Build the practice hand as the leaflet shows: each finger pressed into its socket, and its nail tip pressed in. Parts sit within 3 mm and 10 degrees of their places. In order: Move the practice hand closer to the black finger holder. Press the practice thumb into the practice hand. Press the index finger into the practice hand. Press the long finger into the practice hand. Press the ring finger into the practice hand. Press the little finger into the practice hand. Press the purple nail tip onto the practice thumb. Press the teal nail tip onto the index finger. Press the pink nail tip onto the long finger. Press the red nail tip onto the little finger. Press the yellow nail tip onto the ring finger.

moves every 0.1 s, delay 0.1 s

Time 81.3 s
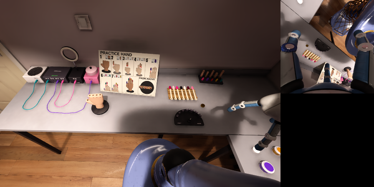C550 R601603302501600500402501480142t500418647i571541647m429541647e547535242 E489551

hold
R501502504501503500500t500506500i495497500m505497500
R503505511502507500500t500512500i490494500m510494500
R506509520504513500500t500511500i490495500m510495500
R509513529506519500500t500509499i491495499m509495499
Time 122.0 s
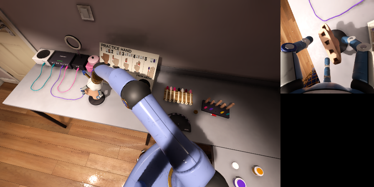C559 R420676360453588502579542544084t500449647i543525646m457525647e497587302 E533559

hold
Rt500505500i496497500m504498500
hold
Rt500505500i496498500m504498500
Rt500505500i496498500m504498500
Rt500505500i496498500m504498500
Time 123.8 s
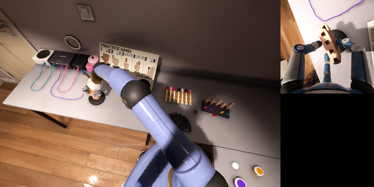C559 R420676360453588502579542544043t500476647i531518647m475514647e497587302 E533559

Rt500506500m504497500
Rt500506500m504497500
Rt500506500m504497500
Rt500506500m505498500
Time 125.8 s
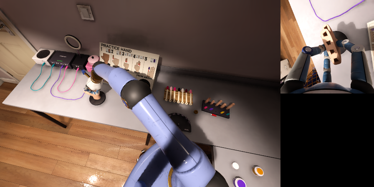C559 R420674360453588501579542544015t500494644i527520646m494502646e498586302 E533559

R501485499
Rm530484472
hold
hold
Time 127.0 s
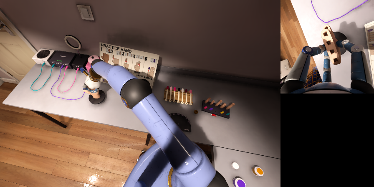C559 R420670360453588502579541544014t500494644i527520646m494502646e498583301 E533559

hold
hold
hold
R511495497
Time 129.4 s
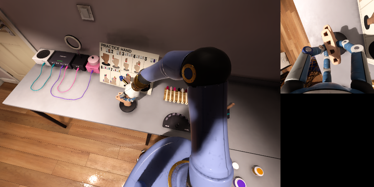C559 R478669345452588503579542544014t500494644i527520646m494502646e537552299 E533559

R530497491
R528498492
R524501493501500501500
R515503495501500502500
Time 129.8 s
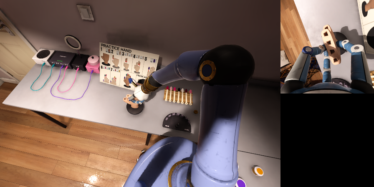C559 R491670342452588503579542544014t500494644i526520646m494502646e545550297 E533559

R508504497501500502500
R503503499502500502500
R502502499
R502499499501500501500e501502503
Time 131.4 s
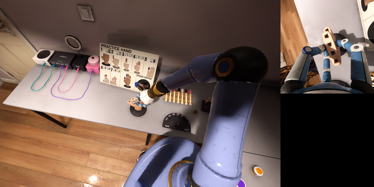C559 R495675340447584506576545546013t500494644i527517646m494501645e556554302 E533559

R502503500
hold
R501502500
R501502500499500500500i468480482
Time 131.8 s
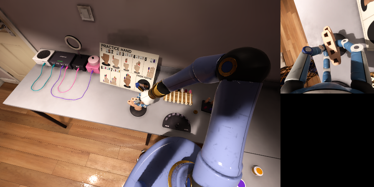C559 R496676340446584507576545547014t500494644i527517646m494501645e558555302 E533559

hold
hold
R501496500501500500500
hold
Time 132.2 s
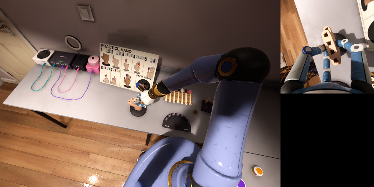C559 R496676340446584506576546546014t500494644i527517646m494501645e558555302 E533559

hold
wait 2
R501496500
hold
hold
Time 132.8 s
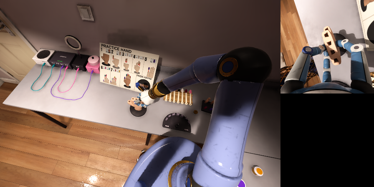C559 R496675340446584507576545547014t500494644i527518646m494502646e559554301 E533559

R501496499501500500500
hold
hold
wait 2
R500500500500500500500t500518488i473481485m527486478
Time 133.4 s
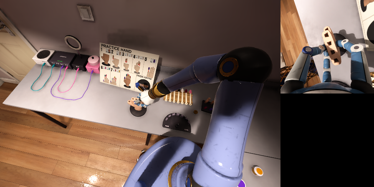C559 R496675340446584507576545547014t500494644i527518646m494502646e559554301 E533559

Rt500508495i488492495m512494492
R501499500t500499500i500500501m500501500
Ri501501500m499501500
Rt500499500i501501500m499501500
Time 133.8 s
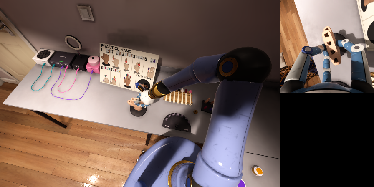C559 R496675340446584507576545547017t500492645i528519647m492502646e558554302 E533559

Rt500499499i501501499m499501499
Rt500496500i503501500m497503500
Rt500482501i509504500m485510500
Rt500474501i513506500m476517499
Rt500476501i516507500m475516499
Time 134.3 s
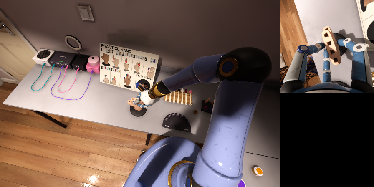C559 R496675340446584507576545547037t500480646i534522646m483508646e558554302 E533559

Rt500482500i516508500m482512500
Rt500484501i516509500m486508501
Ri511506500m491505501
Ri505502499
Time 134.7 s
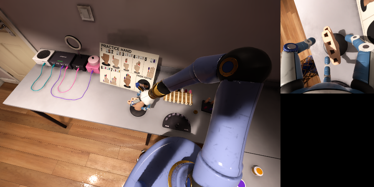C559 R496675340446584507576545547088t500454647i554532647m460523646e558554302 E533559

Ri500499500
Rt500499500i497498500
Ri496498500
Ri496498500
Ri496498500
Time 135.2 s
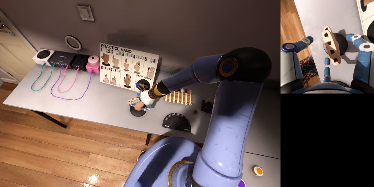C559 R496675340446584507576545547092t500450647i553531646m457525647e558554302 E533559

Ri496498500
Ri496498500
R500499500499500500500i496498500
Ri496498500
R500499501499500500500i496497500
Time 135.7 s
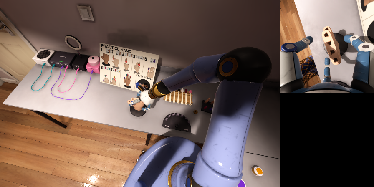C559 R496675340446584506576546547088t500450647i549528646m457525647e558554302 E533559

R500499501i496498500
hold
hold
R500492499
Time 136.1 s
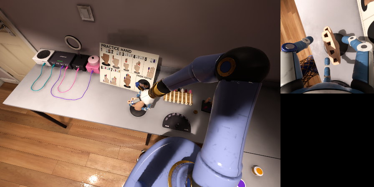C559 R496675340446584506576546546085t500450647i544526646m457525647e557554302 E533559

R500482499
R500470500
R503462502t500502499i498498500m503499500
R519465502501497498500t500508499i493495500m507496500
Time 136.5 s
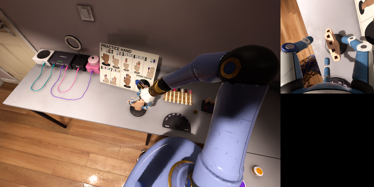C559 R496667340446584506576546546085t500450647i544526646m456525647e555548296 E533559

R539473502503494495500t500512500i490494500m510494500
R552481502503493494500t500512500i490494500m510494500
R558487502503492493500t500512500i490494500m510494500
R560491502503492492500t500512500i490494500m511494500
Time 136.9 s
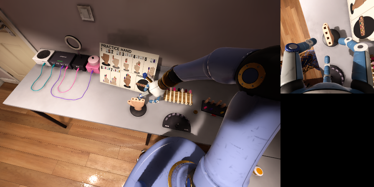C559 R511655341450587506575539553063t500461647i535520646m465520647e556540284 E533559

R560493503502492492500t500512500i490494500m511494500
R559496503502491492500t500502499i497498499m504498499
R559500502502491492500t500511496i485492494m514492494
R559504502502491492500t500502500i496498500m503498500
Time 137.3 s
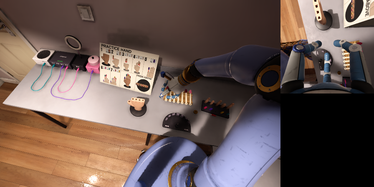C559 R537651343459591504571529564038t500474646i524514646m477513647e561538280 E533559

R559507503502491493500
R559511503502491493500t500503500i495497499m505497499
R560514502502491492500t500515494i482490491m519489490
R559516502502491492500t500499501i502501501m498501501
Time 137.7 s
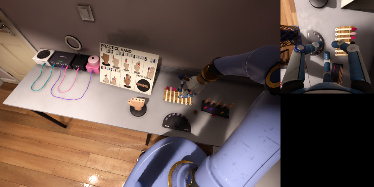C559 R563654344468595503564519574027t500478646i518510645m482510646e568541282 E533559

R559518502501491492500t500493503
R557517503501491492500
R557516503501491492500
R559516502501491493500
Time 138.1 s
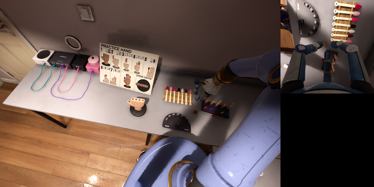C559 R589661345479598501555511583027t500478646i519511646m482510646e577547287 E533559

R561517502501491493500
R560516503501491492500
R557515503501491492500
R553514503500491493500
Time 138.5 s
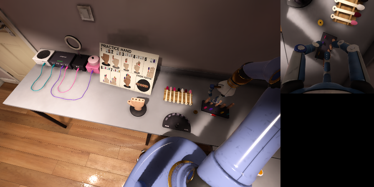C559 R615668347488599500544505590030t500477647i520511646m480511646e587556292 E533559

R547513502500492494500
R539510502500494494500
R529508501500495496500
R519506500501497497500
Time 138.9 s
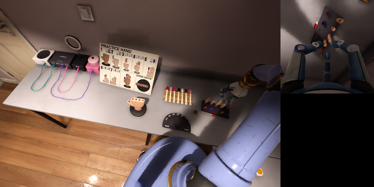C559 R638673348497600499533502594030t500477647i520511646m480511646e597568295 E533559

R511503500501498498500
R505501500
R501500500500500499500
hold
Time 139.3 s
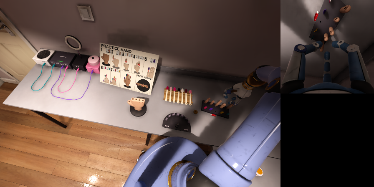C559 R642675348499600499530501595030t500477647i520511646m480511646e598569295 E533559

hold
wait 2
R500500500
R500501500
R500502500
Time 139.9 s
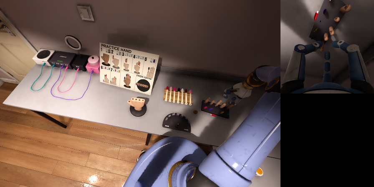C559 R642675348500600499530501595030t500477647i520511646m480511646e598569295 E533559

hold
hold
hold
R500507499500501500500
R500515499
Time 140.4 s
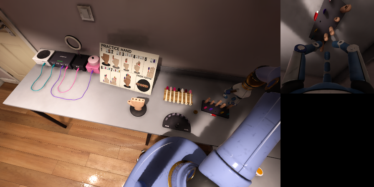C559 R642675348500600499530501595030t500477647i520511646m480511646e598569295 E533559

R501519499500501500500
R501521499
R500520499
R499519499
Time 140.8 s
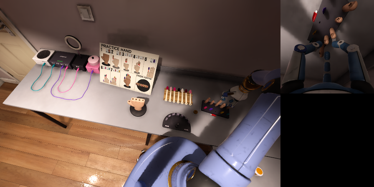C559 R642683348500600499532501595030t500477647i520511646m480511646e599574297 E533559

R499514499
R500509500
R500503500
hold
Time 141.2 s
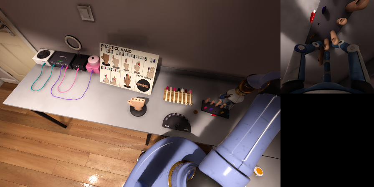C559 R642690347500600499532501595030t500477647i520511646m480511646e601577298 E533559

hold
hold
R500500500
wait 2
Rt500506500i496498500m504498500
hold
Rt500506500i496498500m504498500
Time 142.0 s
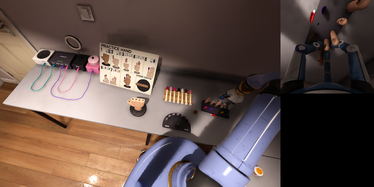C559 R642690347500600499532501595026t500480647i519511646m482510647e601577298 E533559

Rt500506500i496498500m504498500
Rt500505500i496498500m504498500
Rt500506500i496498500m504497500
Rt500506500i496498500m504497500
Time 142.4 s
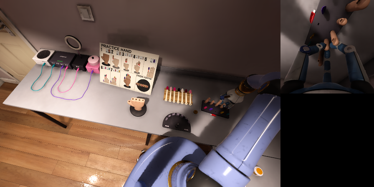C559 R642690347500600499532501595014t500487647i514508646m486508647e601577298 E533559

Rt500501500i496498500m500499500
Rt500502499i499499500m502499499
Rt500506497i496497497m507496496
Rt500507497i495497497m508495496
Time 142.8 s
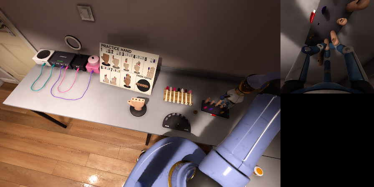C559 R642690347500600499532501595011t500488647i512507647m487508647e601577298 E533559

Rt500506497i496497497m506496497
hold
Rt500508496i492495495m509494495
Rt500510495i489493494m512492493
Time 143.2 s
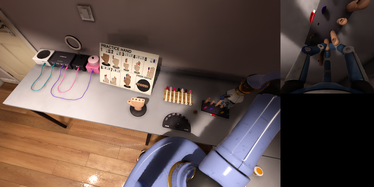C559 R642690347500600499532501595010t500490647i512507646m488508647e601577298 E533559

R500496499
R500489499
R500478499
R500467500
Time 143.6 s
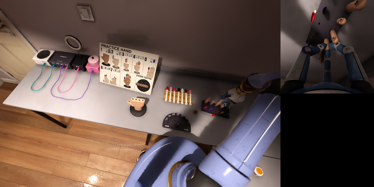C559 R642686347500600499532501595009t500490647i511507646m488508646e600576298 E533559

R500460501
R500457501t500511494i488493493m513491492
R490459500t500513493i487492492m514490491
R472463499500499501500t500514493i485491491m516489490
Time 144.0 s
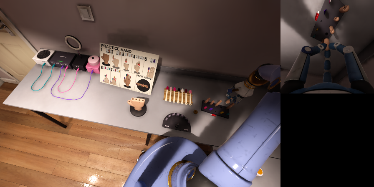C559 R642669347500600499532500595009t500490647i511507646m488507646e597567294 E533559

R455470500
R442479501499498500500t500513493
R435485501499498501500
R434487501499498501500
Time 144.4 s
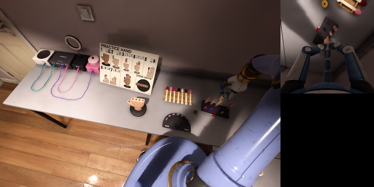C559 R617657347500600500529500596008t500490647i511507646m489507646e581550288 E533559

R435486501500498501500
R435485500500498501500
R435484500499498501500
R434485501499497501500
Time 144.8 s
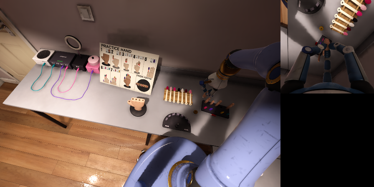C559 R592651347500600500527500596008t500490647i511507646m489507646e571543284 E533559

R434485501
R435483501499498501500
R435484500499498501500
R435488500500498501500
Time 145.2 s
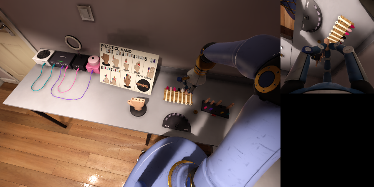C559 R563644347500600499523501597008t500490647i511507646m489507646e558537279 E533559

R435491500500498502500
R434494501499498502500t500511494i488492493m513489492
R434499501500497501500t500510495i490493494m511490493
R435505501t500509495
